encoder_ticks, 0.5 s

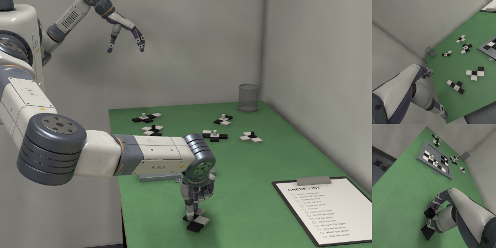R joints 57 69 -78 98 108 -50 -60, 479 -293 824, 0 0 -100, 27 96 0, 31, tips 15 24 124, 24 69 126, 6 70 126, -10 40 66, -22 39 60. L joints -9 64 46 124 74 -98 14, 394 465 1073, 0 0 -100, -100 0 0, 96, tips 15 12 123, 21 -106 124, 4 -106 125, -13 -107 122, -28 -104 102. Torso joints 687. Base. Camera 265 -1307 1432, 18 92 -35, 98 -20 0
2697,2828,1166,3165,3279,1478,1368,31,15,24,124,24,69,126,6,70,126,-10,40,66,-22,39,60,1947,2772,2575,3457,2885,936,2202,96,15,12,123,21,-106,124,4,-106,125,-13,-107,122,-28,-104,102,687,0,0,2048

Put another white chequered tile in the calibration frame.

2697,2828,1166,3165,3279,1478,1368,6,15,36,124,24,57,125,6,57,125,-10,40,66,-21,39,60,1947,2772,2575,3457,2885,936,2202,96,15,12,123,21,-106,124,4,-106,125,-13,-107,122,-28,-104,102,687,0,0,2048
